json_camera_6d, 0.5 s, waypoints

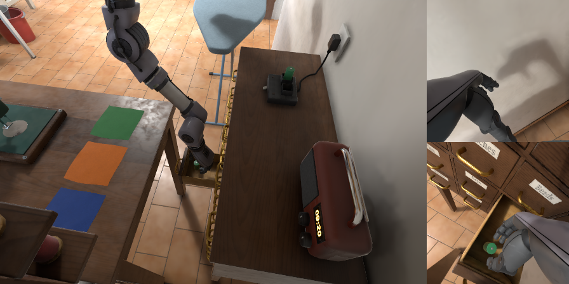R -67 79 930, -44 43 79, 87 42 26, 39, tips 15 20 124, 23 74 125, 5 74 125, -13 74 122, -34 75 110. L 326 -713 1006, -2 57 82, -99 -14 7, 96, tips 15 12 123, 26 -105 124, 5 -106 125, -16 -106 122, -40 -102 103. Base. Camera 1406, 2 -57 -82
{"right": {"position": [-0.067, 0.079, 0.930], "rotation": [0.221, -0.800, 0.558, 0.869, 0.422, 0.260], "gripper": 0.039, "thumb": [0.015, 0.020, 0.124], "index": [0.023, 0.074, 0.125], "middle": [0.005, 0.074, 0.125], "ring": [-0.013, 0.074, 0.122], "little": [-0.034, 0.075, 0.110]}, "left": {"position": [0.326, -0.713, 1.006], "rotation": [-0.153, 0.808, -0.569, -0.988, -0.139, 0.069], "gripper": 0.096, "thumb": [0.015, 0.012, 0.123], "index": [0.026, -0.105, 0.124], "middle": [0.005, -0.106, 0.125], "ring": [-0.016, -0.106, 0.122], "little": [-0.040, -0.102, 0.103]}, "base": [0.000, 0.000, 0.000]}

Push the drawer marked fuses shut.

{"right": {"position": [-0.096, 0.044, 0.884], "rotation": [0.221, -0.779, 0.587, 0.729, 0.532, 0.431], "gripper": 0.040, "thumb": [0.015, 0.020, 0.124], "index": [0.023, 0.075, 0.125], "middle": [0.005, 0.075, 0.125], "ring": [-0.013, 0.074, 0.122], "little": [-0.034, 0.074, 0.110]}, "left": {"position": [0.326, -0.713, 1.006], "rotation": [-0.153, 0.809, -0.568, -0.988, -0.138, 0.069], "gripper": 0.096, "thumb": [0.015, 0.012, 0.123], "index": [0.026, -0.105, 0.124], "middle": [0.005, -0.106, 0.125], "ring": [-0.016, -0.106, 0.122], "little": [-0.040, -0.102, 0.103]}, "base": [0.000, 0.000, 0.000]}
